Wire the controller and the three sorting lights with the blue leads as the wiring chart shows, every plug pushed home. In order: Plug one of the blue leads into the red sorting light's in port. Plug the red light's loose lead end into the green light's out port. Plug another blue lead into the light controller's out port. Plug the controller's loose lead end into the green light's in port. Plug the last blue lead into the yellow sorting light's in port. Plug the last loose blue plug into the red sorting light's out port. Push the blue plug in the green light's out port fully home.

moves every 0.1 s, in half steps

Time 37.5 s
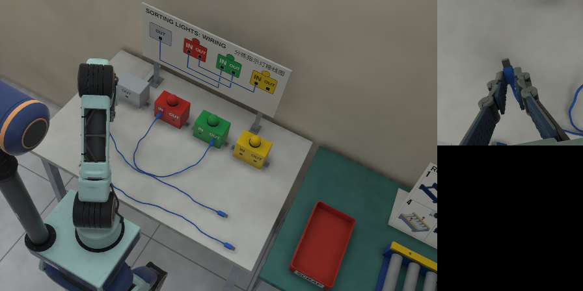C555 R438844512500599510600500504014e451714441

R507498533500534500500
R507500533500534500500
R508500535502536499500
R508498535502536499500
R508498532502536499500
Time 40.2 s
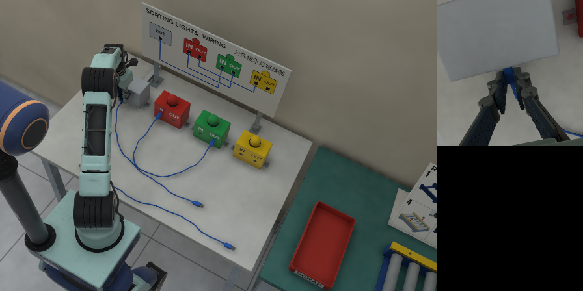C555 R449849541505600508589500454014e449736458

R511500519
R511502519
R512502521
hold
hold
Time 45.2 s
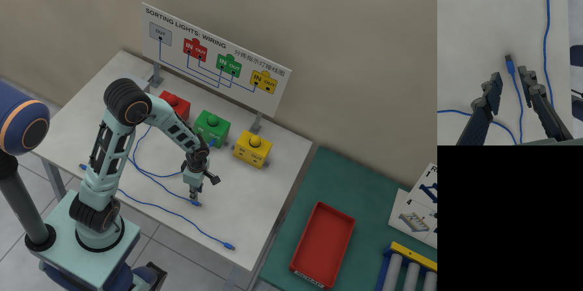C555 R530842431509600496463499407030e476701415

hold
hold
R500512500
R500526500
R500540500
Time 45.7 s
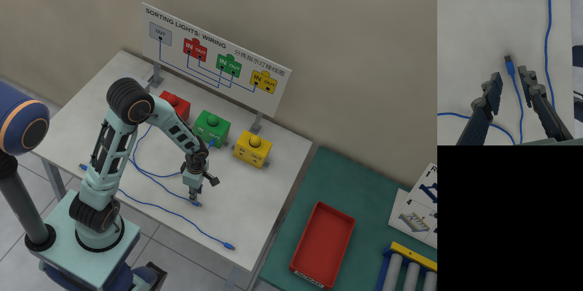C555 R530846431509600496463499407030e477702417

R499548498
R496550497
R498546496
R499536498
R497524499
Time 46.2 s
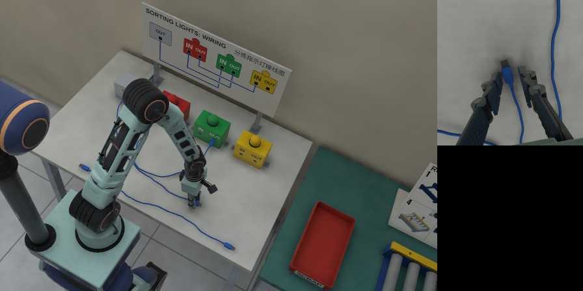C555 R529858431509600496463499407030e485709423

R498512501
hold
hold
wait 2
R500500500500500500470
hold
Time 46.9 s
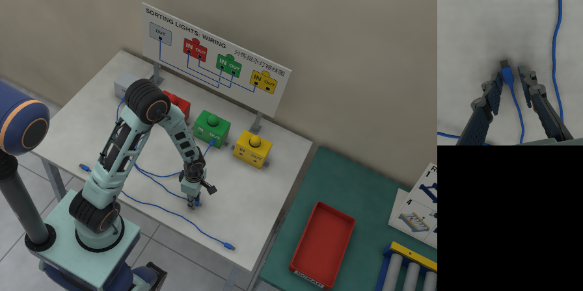C555 R529859431509600496463499407029e487709423

hold
hold
hold
hold
R500498500
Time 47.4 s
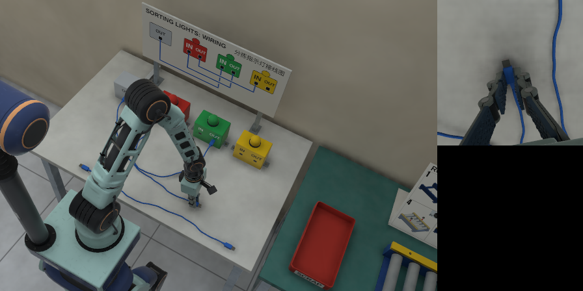C555 R529859431509600496463499407014e487709423

R503490501
R502480504500498500500
R500472509500492500500
R499468514500484500500
R499470519500476500500
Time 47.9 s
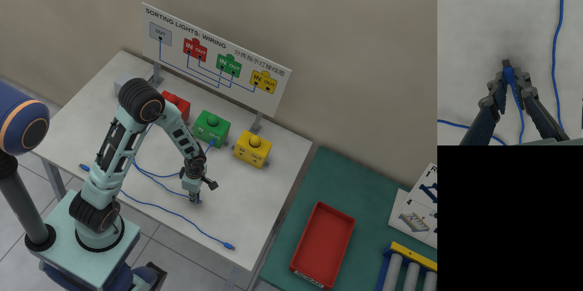C555 R529853433509600497468500405014e483706421

R499472523500470500500
R497474524500468500500
R496474523500470500500
R497478515500476500500
R499482510500484500500
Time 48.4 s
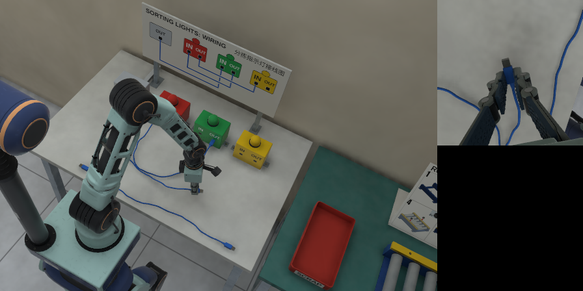C555 R529846438510599499495500400014e479703416

R501490506500492500500
hold
hold
hold
R500500512500490500500
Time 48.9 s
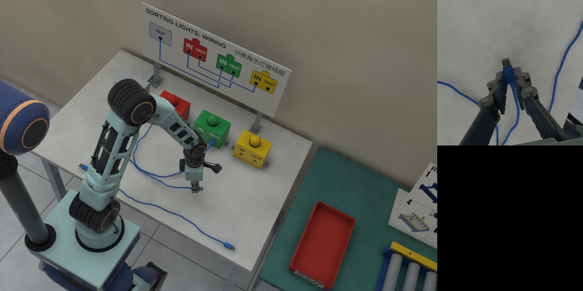C555 R529845439510599499498500400014e478702415

R498500526500480500500
R497500540500472500500
R496500550500466500500
R496498555500464500500
R494498556500462500500
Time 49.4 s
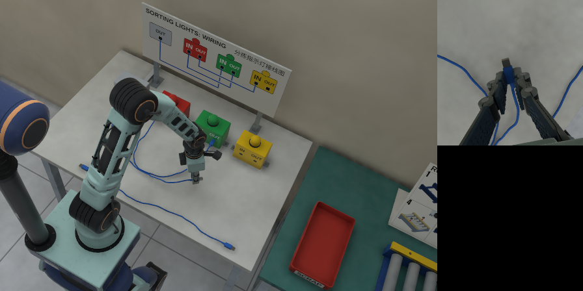C555 R528845450510599501525499403014e479704418

R494498556503462501500
R494498556503462501500
R491498555500462500500
R490500556500462500500
R491500555502462499500
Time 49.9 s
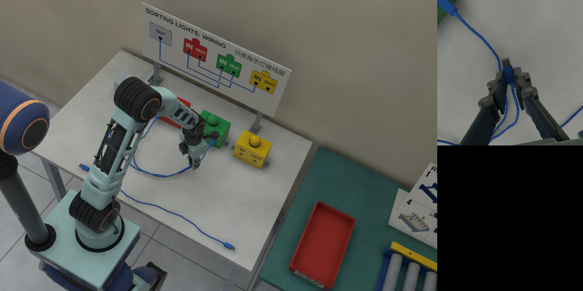C555 R526844466508600505558499418014e481706421

R494500556502462499500
R493498554500462500500
R491496555500462500500
R493498554501464502500
R496500555501466502500
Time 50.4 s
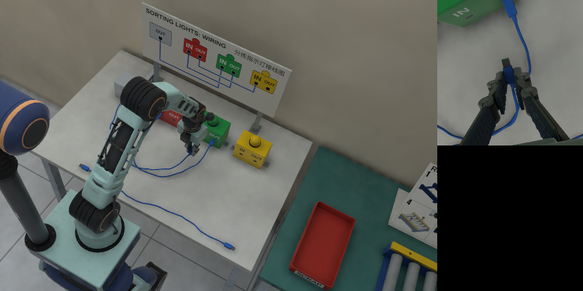C555 R523844481506600508582499443014e485710425

R501506556502474499500
R507514555502486499500
R513524548
R517530539
R515522531
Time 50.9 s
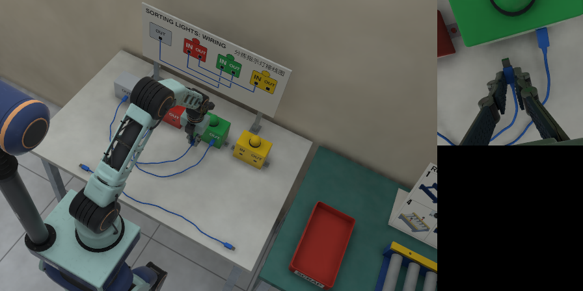C555 R526848494505600508589500454014e489718433

R511510524
R504502511
hold
R500498500
hold
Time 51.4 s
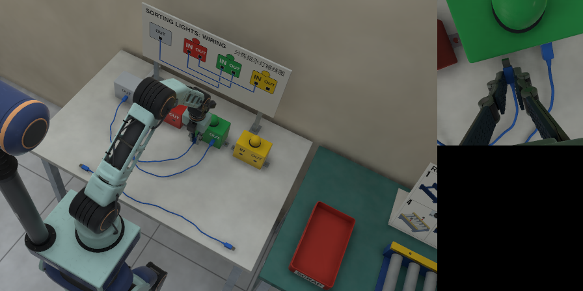C555 R527850497505599509589500454014e490720435

hold
R500498504
R503498510
R505498509
R507498508
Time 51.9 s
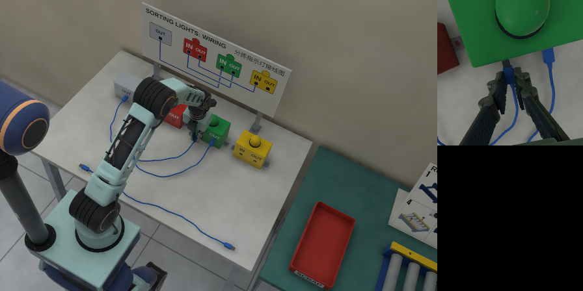C555 R527849499505599509589500454014e490721436

R505498509
R503500510
R504500511
R505498513
R507500517
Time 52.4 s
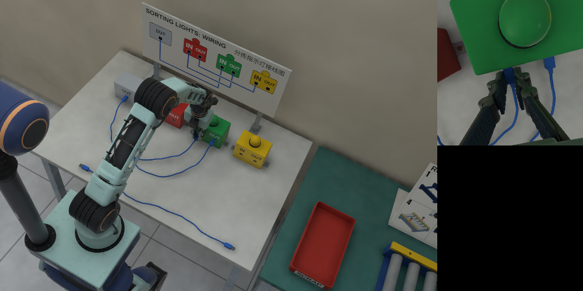C555 R528849501505600508589500454014e491722437

R508500519
R510500518
R511502519
R509502516
hold
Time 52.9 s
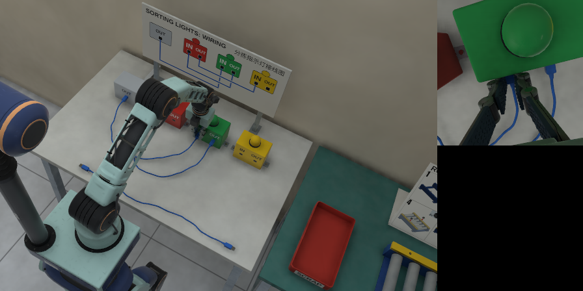C555 R529849503504600508589500454014e491724439

R507500508
R505500504
R502500499
R500500496
hold
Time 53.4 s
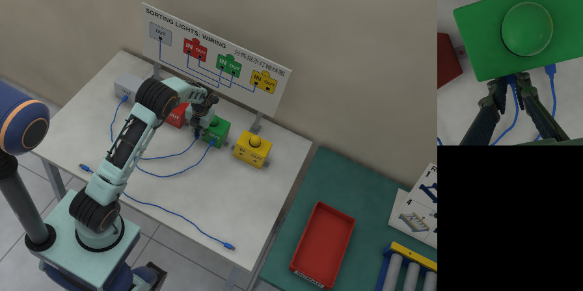C555 R529849503505599509589500454014e491723438

hold
R500500496498500501516
hold
R500500500
hold
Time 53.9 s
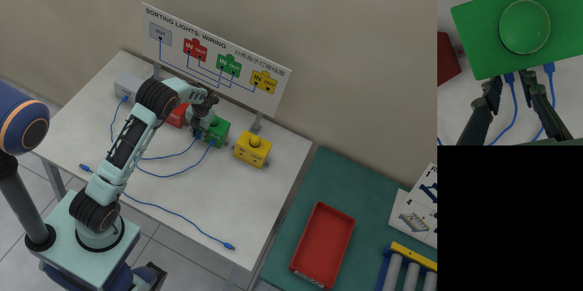C555 R529849502505600509589500454030e491723438

R497498499
R497488495
R494476489500502500500
R491464484500508500500
R490458478500516500500
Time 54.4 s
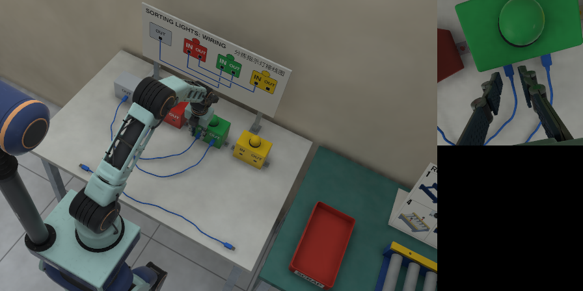C555 R528844500505600509588500452030e489719435

R498456462500522500500
R506458444500528500500
R516472425500532500500
R523488412498536501500
R529500407498538501500
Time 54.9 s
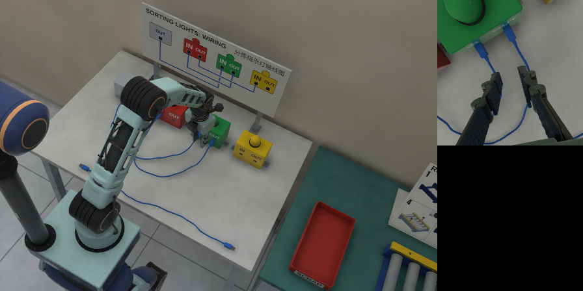C555 R531836484508599507572500430030e484709425

R531506406498538501500
R534508404498538501500
R538506402498538501500
R533506402500538500500
R529506400499538498500
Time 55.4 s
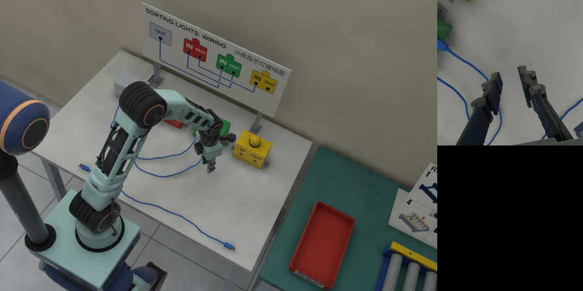C555 R540837457509599504542500409030e485705416

R530504401497540499500
R534504404498540501500
R532508405498538501500
R533510402498538501500
R531510403499538498500
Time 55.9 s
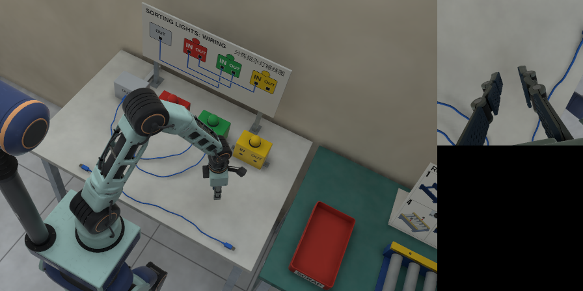C555 R549839430509600500507500400030e487703409

R530508404499538498500
R528504405498538501500
R529502407498538501500
R528504409499536498500
R524508419499532498500
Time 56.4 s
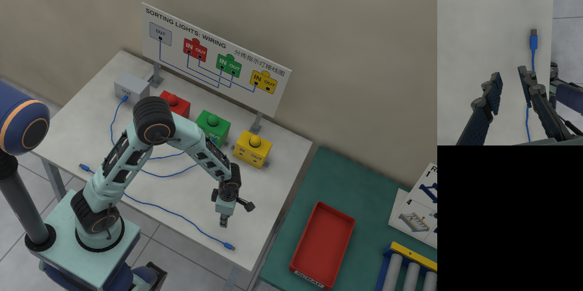C555 R557841404509600497471500404030e493704404

R520510432500526500500
R519508447498522501500
R513504461498516501500
R508502477499510498500
R505500488
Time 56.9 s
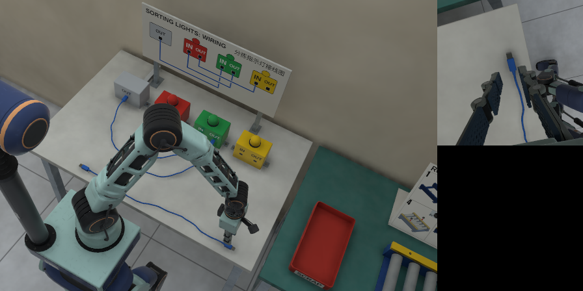C555 R561842391508600495454500411030e498706401

hold
R500500500
hold
R500502500
R502512499
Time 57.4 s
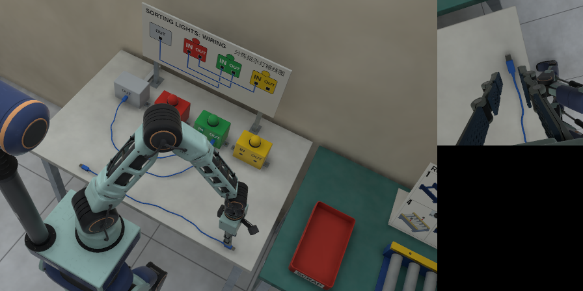C555 R561842391509599495454500411030e498706401

R503524501
R501540502
R500550500
R497552499
R499546498
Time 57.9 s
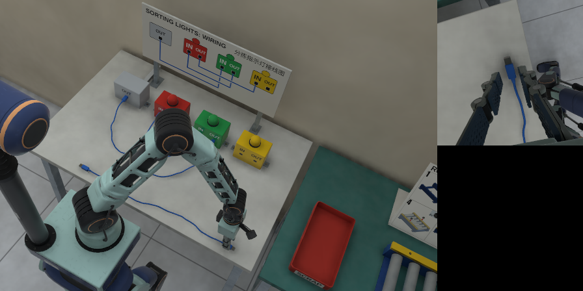C555 R561853391509599495454499411030e505711402

R499534498
R500522500
R498510501
hold
hold
